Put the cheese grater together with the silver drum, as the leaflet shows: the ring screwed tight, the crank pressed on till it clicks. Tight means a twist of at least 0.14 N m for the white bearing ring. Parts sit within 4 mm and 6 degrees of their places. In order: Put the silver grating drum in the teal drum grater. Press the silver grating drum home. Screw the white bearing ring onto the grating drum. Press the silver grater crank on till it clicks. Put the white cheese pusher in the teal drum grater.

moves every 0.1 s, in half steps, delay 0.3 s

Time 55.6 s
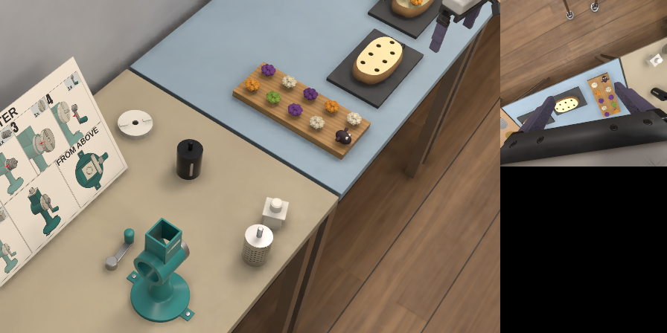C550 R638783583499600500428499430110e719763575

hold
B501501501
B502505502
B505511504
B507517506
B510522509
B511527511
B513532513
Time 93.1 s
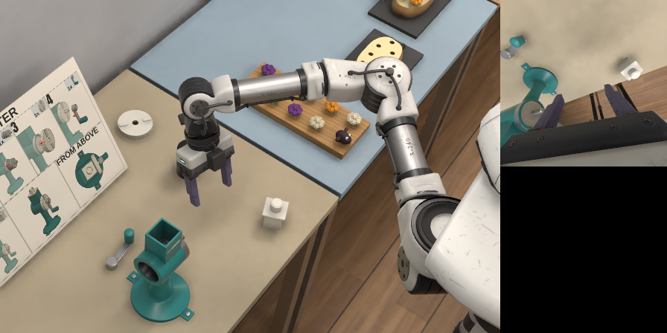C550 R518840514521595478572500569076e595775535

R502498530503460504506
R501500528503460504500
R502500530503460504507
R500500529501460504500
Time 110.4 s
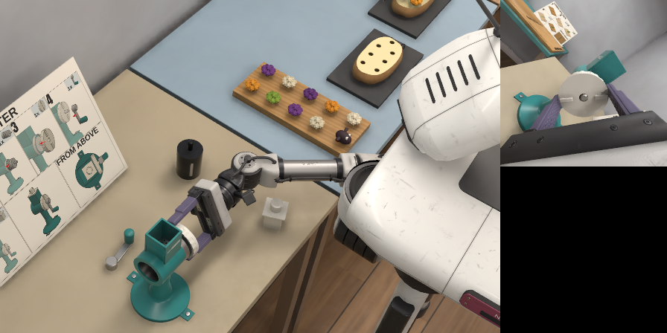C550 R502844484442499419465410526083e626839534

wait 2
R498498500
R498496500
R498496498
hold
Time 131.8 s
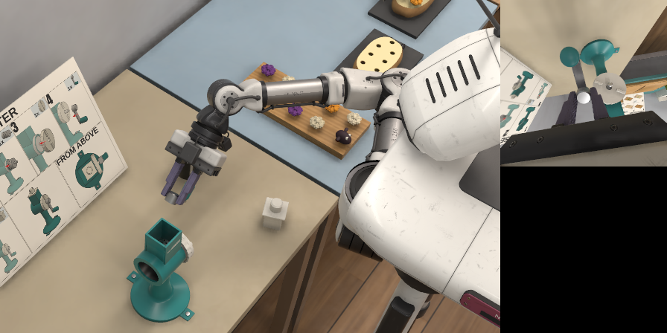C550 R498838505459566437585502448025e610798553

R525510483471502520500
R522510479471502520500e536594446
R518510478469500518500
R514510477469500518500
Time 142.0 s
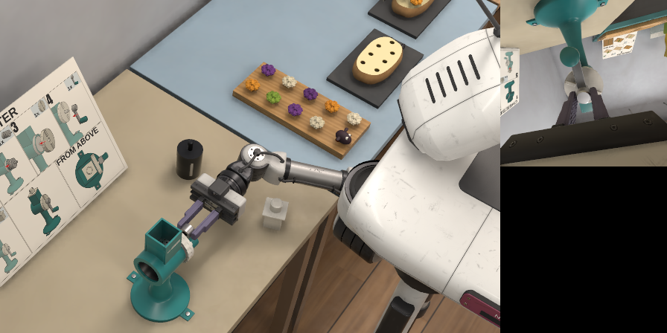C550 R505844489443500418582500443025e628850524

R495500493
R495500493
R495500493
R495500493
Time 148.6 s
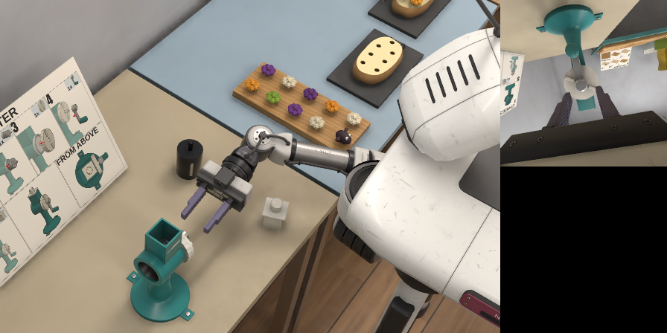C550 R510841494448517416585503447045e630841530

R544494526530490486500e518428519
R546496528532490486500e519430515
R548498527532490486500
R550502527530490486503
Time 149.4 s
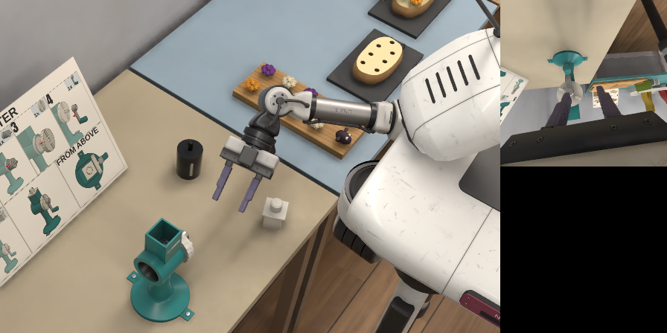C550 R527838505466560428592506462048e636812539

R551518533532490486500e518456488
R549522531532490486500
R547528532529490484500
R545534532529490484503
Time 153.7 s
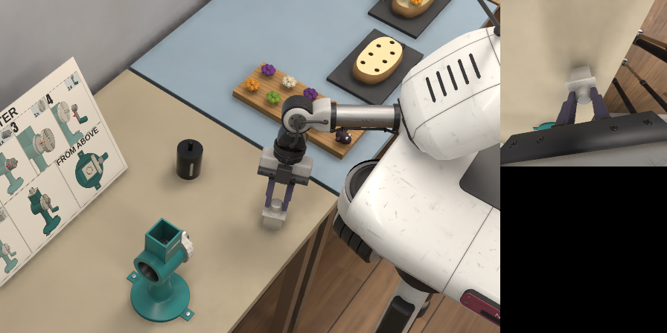C550 R555866526493594466598499479027e647798532

R502482500
R500484500
R500488500
R500492500
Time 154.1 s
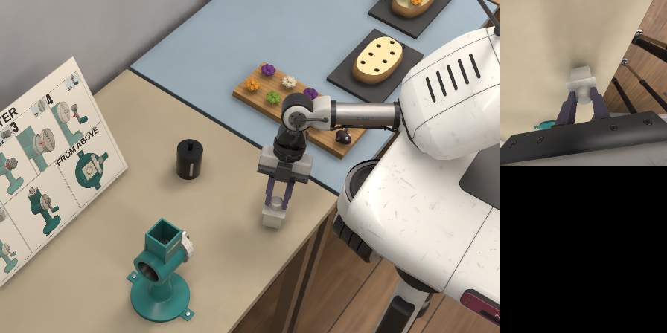C550 R555864526493594466598499479027e647797532

R500494500
hold
hold
hold
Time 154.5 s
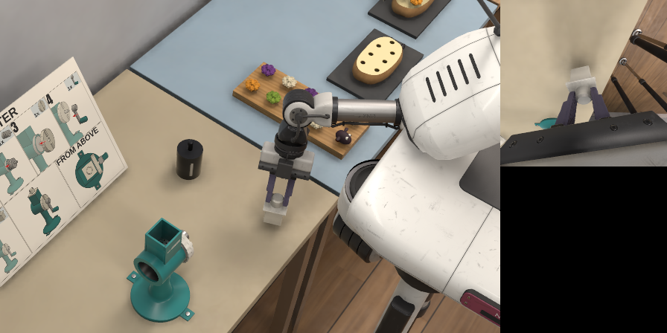C550 R555862526493594466598499479027e648795532

R502486500
R502470498
R498450498
R493436497
R491428496e494472503
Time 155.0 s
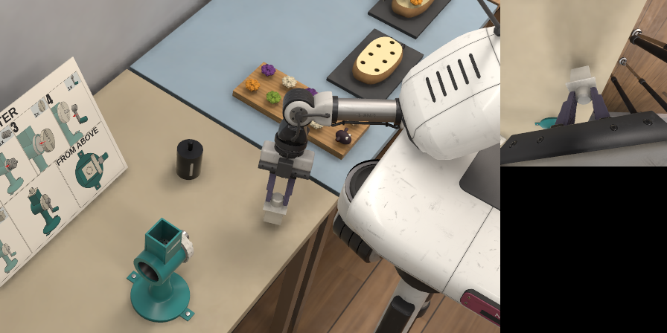C550 R555860526493594466598499479027e648793532

R490428492
R486430491498502500500
R482432489500504500500
R477434488500506500500
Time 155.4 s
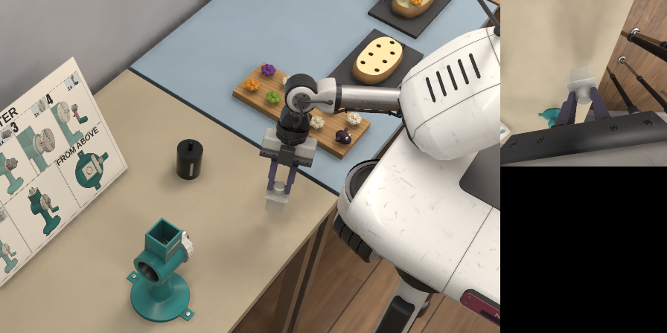C550 R554848526493594466598499479027e647789532

R475436485500506500500
R470436481498506500500
R467438478498506500500
R464442474498508500500
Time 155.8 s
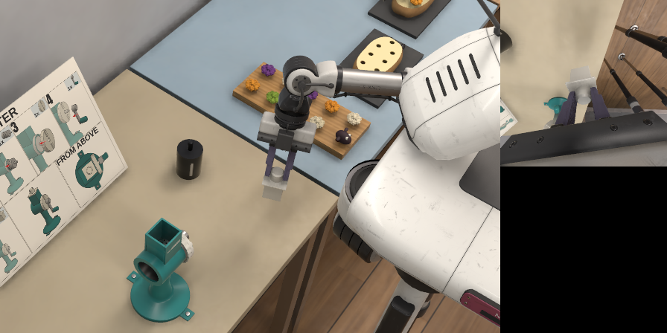C550 R550834523493594467597499477027e645781533

R462446473500508500500
R458448474500508500500
R456452472500508502500
R453454468498508502500
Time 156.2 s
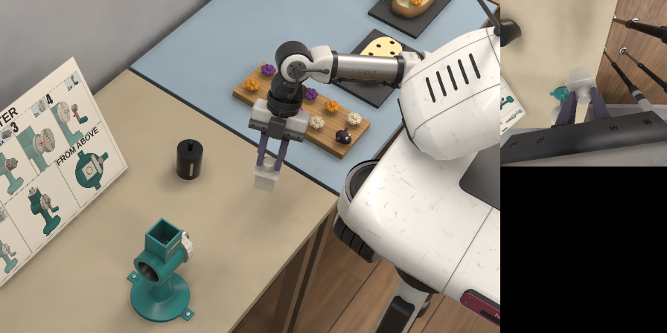C550 R544822519491594467596499472027e640773536

R452458465498508500500
R450462463500508500500e447476521
R448466461500508500500e439496530
R449468459500508500500e440494528
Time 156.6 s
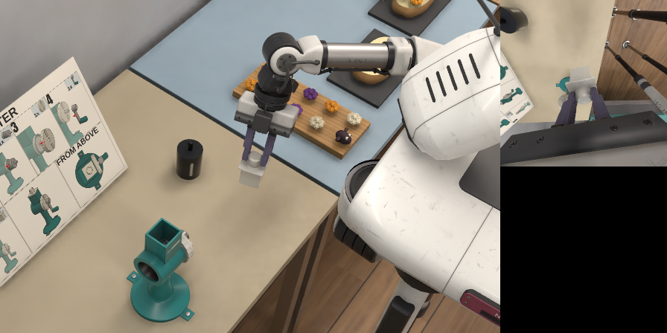C550 R535812513489594467594500467027e632765538

R449470457500508500500e438494526
R448476455500508502500e436496525
R446480455498508502500e436486517
R446484454498510500500e435478511
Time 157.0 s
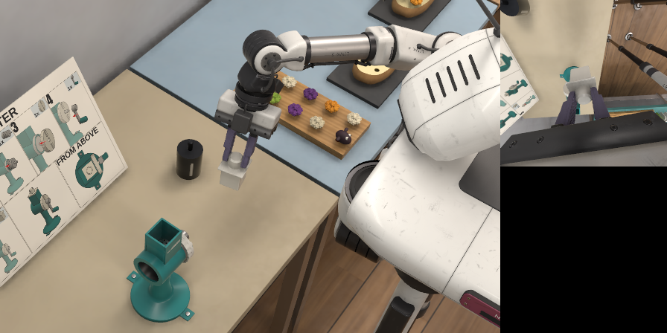C550 R525804505488594468592499462027e620761543

R446488452500510500500e425490515
R446492452500510500500e425490513
R446494452500510500500e433476501
R448498451500512502500e436474496
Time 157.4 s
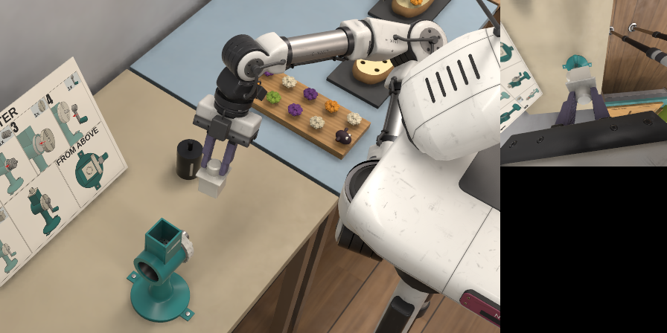C550 R515800495485594469590499456027e607758546

R449504449500512502500e431492501
R452512450500512502500e433494501
R456520454500512500500
R469522465
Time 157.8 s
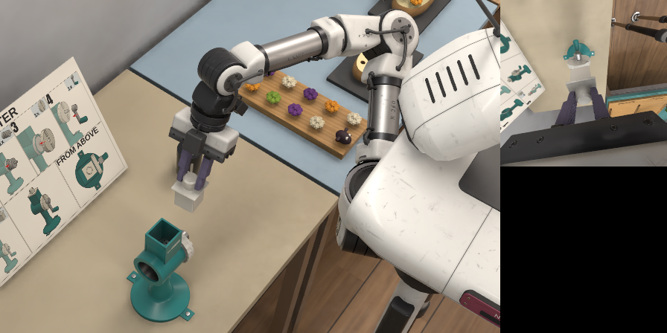C550 R504799485483594470586499449027e592754546

R483522477
R494516489
hold
hold
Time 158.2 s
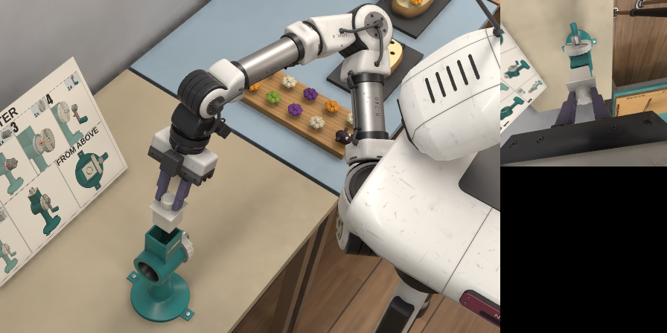C550 R496802476481594472582500443027e579752545

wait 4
R500502500
hold
R500506500
R498506498498500500500
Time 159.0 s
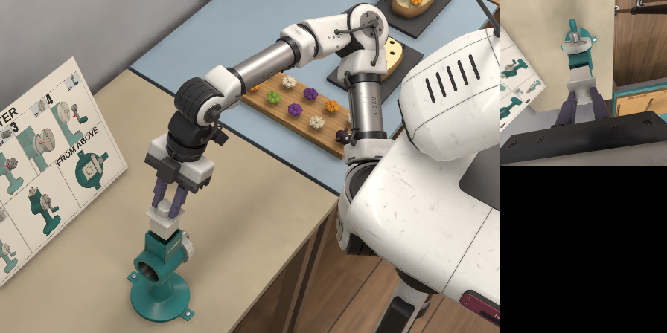C550 R495804474481594472582500443027e578751545

R500508498
R500508500
R500508500
R500506500
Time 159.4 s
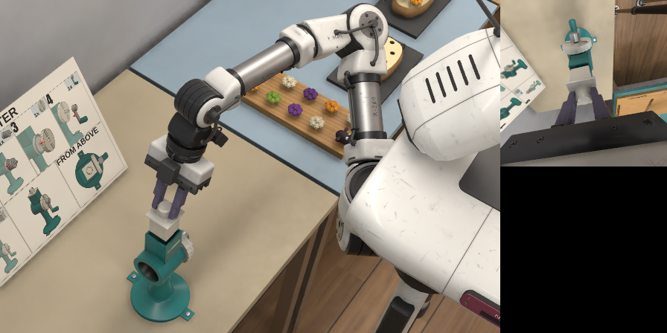C550 R495805474481594471582500443027e578752545

hold
hold
hold
hold
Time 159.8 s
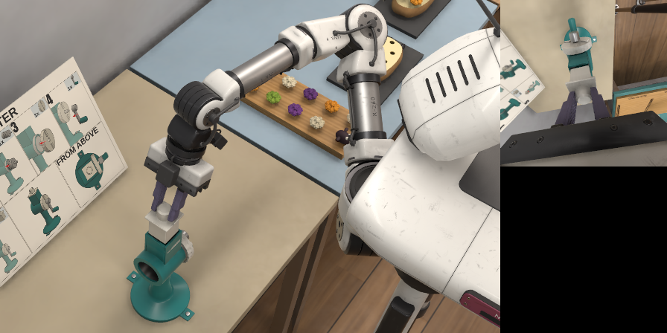C550 R495807474481594471582499443027e578752545

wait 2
R500502500
R500504500
R500506500
R500506500
R500506500
R500506500
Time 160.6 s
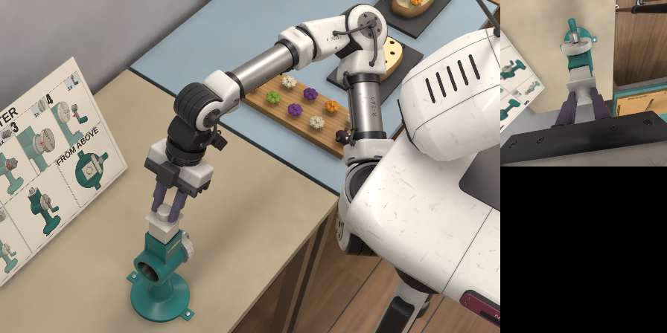C550 R495808474481594471582499443027e578752545

R498506500
hold
hold
hold
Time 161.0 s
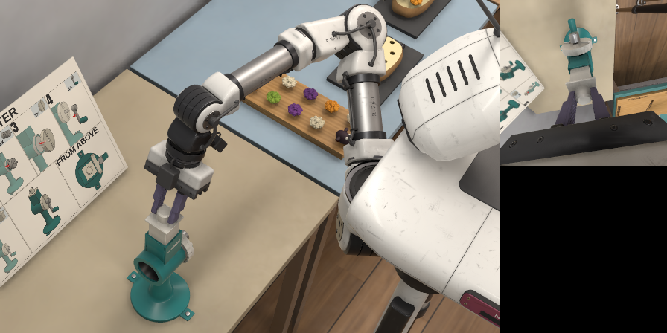C550 R495809474481594471582499443027e578753545

R500504500
R500508500
R500512500
R500514502
R500516502
R500516500
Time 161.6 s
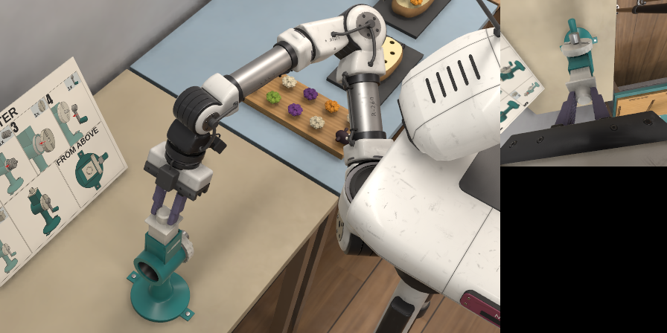C550 R494810474481594471582499443027e577753546

R498518498
R498518498
R500516500e497508505
R500516502e499510504
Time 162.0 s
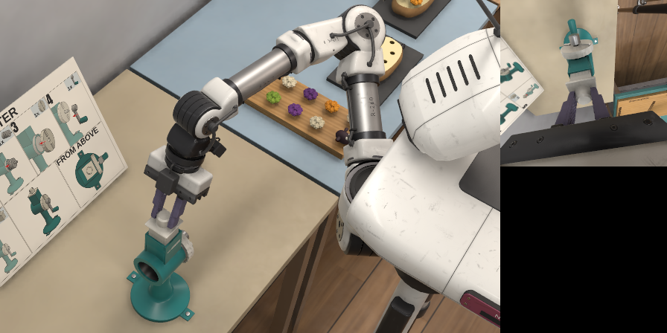C550 R495813474481594471582499443027e577754546

R500518502e499508504
R500518500e496506503
R498514500
R500510500
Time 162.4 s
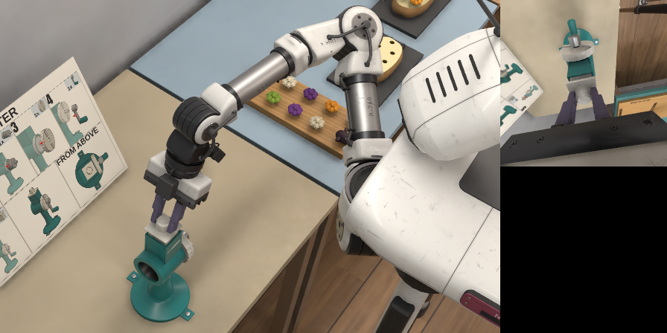C550 R495817474481594471582499443027e577755547

hold
hold
hold
R498504502
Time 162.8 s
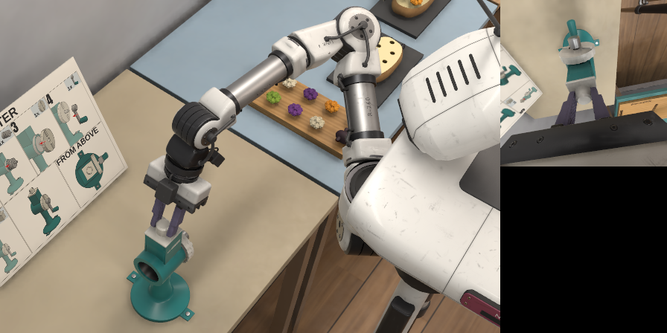C550 R494819474481594471582499443027e576756547

R498506500
hold
R498508500
hold
hold
R500508500500500500533
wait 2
R498504500
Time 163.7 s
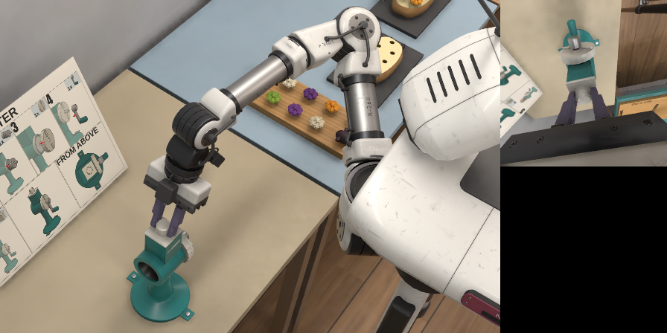C550 R494820474481594471582499443027e576756547

hold
hold
R502492502
R506482509
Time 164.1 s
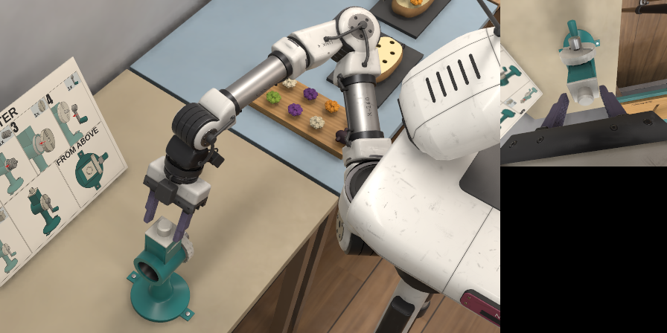C550 R494821474481594471582499443060e576756547

R512470520500500500512
R520464531
R528466539500500500525
R536474548
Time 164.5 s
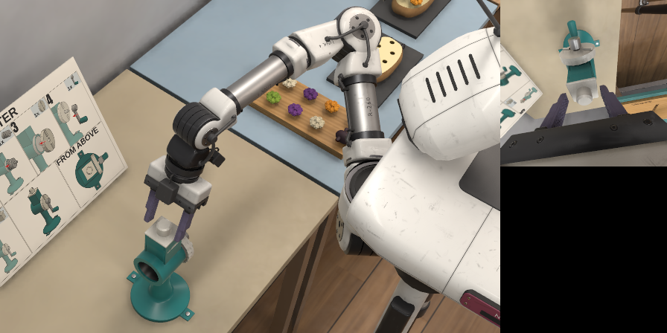C550 R495819475481594471582500443060e577756547

R539482552500500500529e565524508
R539488553e564528506
R539492553500500500510e564526502
R541494553e563524498
